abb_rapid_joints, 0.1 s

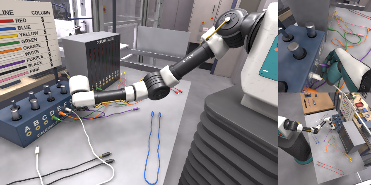R joints 28 28 56 -10 -89 148, 453 -602 37, 42 -31 -85, -84 -49 -24, 1, tips 17 34 106, 19 57 108, 6 45 62, -10 43 56, -22 42 51. Torso joints 430. Base. Camera 582 98 515, -52 -71 -48, -83 56 8
MoveAbsJ [28.3,27.8,56.4,-10.4,-89.2,148.2], vmax, fine, tool0;
g_MoveTo 1.5;
Set_thumb [17.0,34.2,106.1];
Set_index [18.5,56.5,107.7];
Set_middle [6.1,44.8,62.5];
Set_ring [-10.4,42.8,55.9];
Set_little [-22.0,41.7,50.9];
Set_torso [429.8];
Set_base [0.0,0.0,0.0];

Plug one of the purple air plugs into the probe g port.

MoveAbsJ [29.4,27.8,54.6,-10.7,-88.2,148.0], vmax, fine, tool0;
g_MoveTo 0.0;
Set_thumb [17.6,39.2,103.3];
Set_index [19.5,50.0,105.2];
Set_middle [6.1,44.6,63.2];
Set_ring [-10.6,43.1,55.6];
Set_little [-21.4,40.9,51.1];
Set_base [0.2,0.0,0.0];
